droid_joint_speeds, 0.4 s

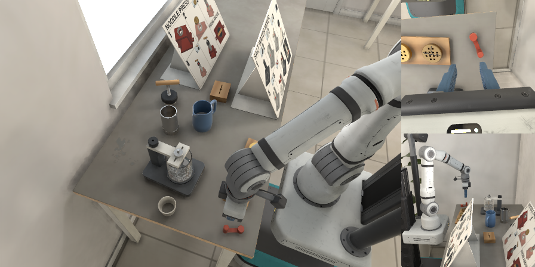R joints -46 -2 125 0 57 42, 310 254 116, 0 0 -100, -6 100 0, 42. Torso joints 317. Base. Camera 312 505 794, 21 -54 -82, -93 -37 1

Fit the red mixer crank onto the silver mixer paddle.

[-0.23, 0.05, 0.21, -0.02, -0.26, -0.39, 0.62, 0.000, 0.000, 0.000, 0.000]
